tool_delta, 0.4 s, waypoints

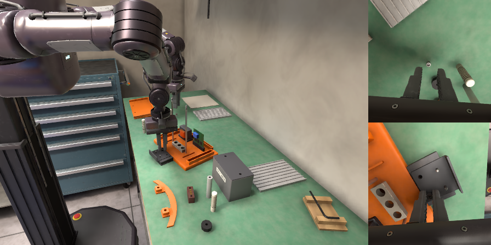R -82 474 709, 0 100 -1, -97 0 -24, 9. L -37 442 1042, 0 100 0, -35 0 -94, 24. Base. Camera 1329, 0 46 89, 100 0 0

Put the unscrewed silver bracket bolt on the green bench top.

R500500495500500427491 L500500501 B500500500
